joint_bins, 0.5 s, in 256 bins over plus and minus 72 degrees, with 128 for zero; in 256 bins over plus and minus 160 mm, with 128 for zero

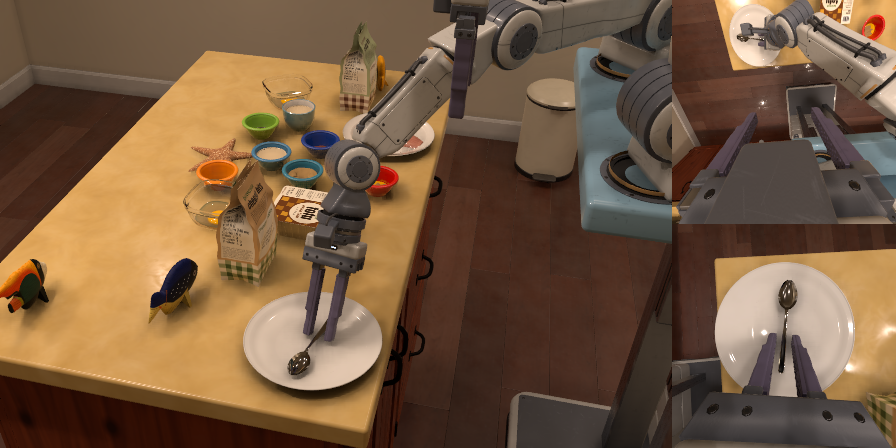R joints -47 78 48 27 34 127, 700 352 21, 8 45 -89, 99 -17 0, 22. L joints 20 -8 115 0 74 -20, 542 279 384, 0 0 -100, 0 -100 0, 80. Torso joints 855. Camera 501 1116 776, 18 -79 -58, -97 -23 1

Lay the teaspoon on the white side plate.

128 118 135 124 131 132 143 128 128 128 128 128 128 255 128
